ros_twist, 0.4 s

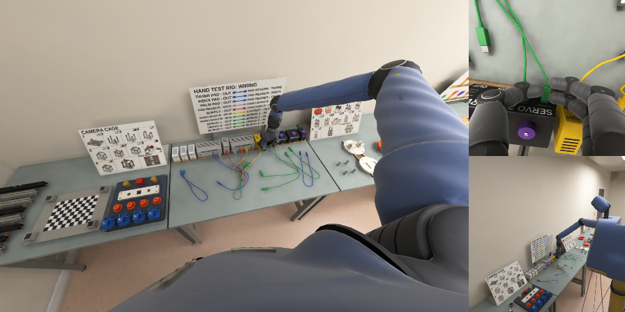R 792 -400 42, 2 -1 -100, -10 99 -1, 6, tips 0 -16 159, 15 12 160, -15 14 161. Base. Head -12 52. Camera 131 -23 883, 60 -12 -79, -21 -98 0

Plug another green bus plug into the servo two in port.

twist: {linear: {x: 0.008, y: -0.003, z: -0.001}, angular: {x: 0.00, y: 0.00, z: 0.00}}
gripper: {position: 0.000}
thumb: {thumb_x: 0.000, thumb_y: 0.003, thumb_z: 0.000}
index: {index_x: 0.000, index_y: -0.004, index_z: 0.001}
middle: {middle_x: 0.000, middle_y: -0.003, middle_z: 0.000}
cmd_vel: {linear: {x: 0.000, y: 0.000}, angular: {z: 0.000}}
head: {pan: 0.00, tilt: 0.00}
